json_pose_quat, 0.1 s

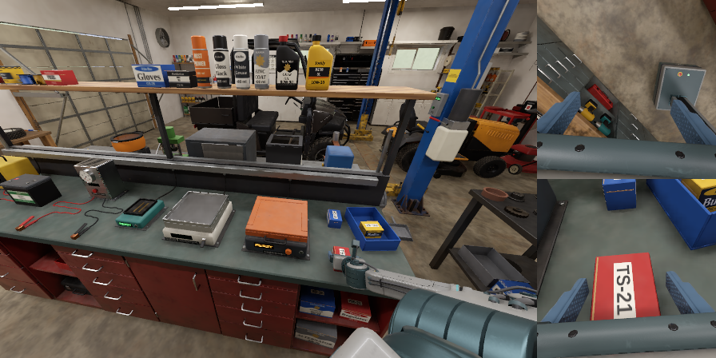R 393 -636 41, 58 -58 -57, -71 -71 0, 94. L 440 619 536, 0 0 -100, 0 -100 0, 110. Camera 126 -52 754, 70 -50 -51, -58 -81 0
{"right": {"position": [0.393, -0.636, 0.041], "rotation": [0.177, 0.819, -0.340, 0.426], "gripper": 0.094}, "left": {"position": [0.440, 0.619, 0.536], "rotation": [0.000, 1.000, 0.000, -0.001], "gripper": 0.110}}

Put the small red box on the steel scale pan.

{"right": {"position": [0.393, -0.634, 0.029], "rotation": [0.176, 0.819, -0.340, 0.427]}}
